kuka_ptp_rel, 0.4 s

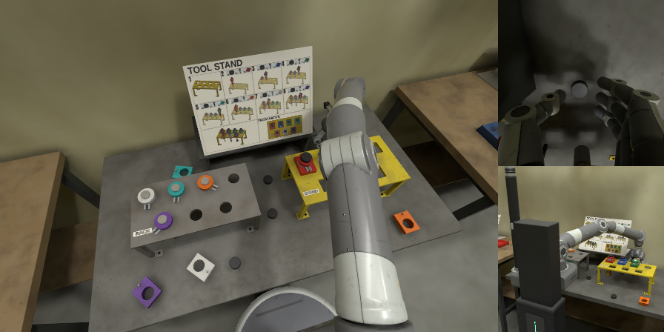R joints 14 77 -36 43 14 80 30, 733 -343 49, 0 -2 -100, -3 -100 2, 54, tips 0 -39 176, 30 37 178, 0 38 178, -30 38 178. Torso joints 758. Base. Camera 222 151 839, 52 -14 -84, -27 -96 0

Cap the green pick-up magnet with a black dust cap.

PTP_REL {A1 -0.02, A2 0.52, A3 0.21, A4 0.03, A5 0.30, A6 -0.72, A7 0.31}
GRIP(54.3)
